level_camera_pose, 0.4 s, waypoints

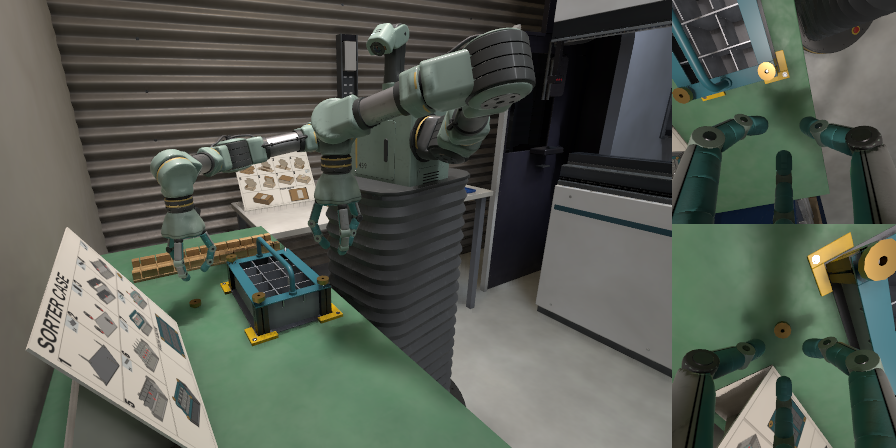R -358 371 795, 0 100 0, 88 0 -47, 44, tips 0 -30 147, 26 15 146, -26 15 147. L -2 277 703, 0 100 0, 73 0 69, 37, tips 0 27 146, 23 -13 146, -23 -13 146. Base. Camera 472, -1 32 95, 100 3 0
R411593449500600500588500453044t500500500i500500500m500500500 L500569426500600500573500569037t500500500i500500500m500500500 B500500500

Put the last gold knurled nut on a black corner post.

R410607449501600500600499496044 L500569426501600500573500569038t500499500m501500500
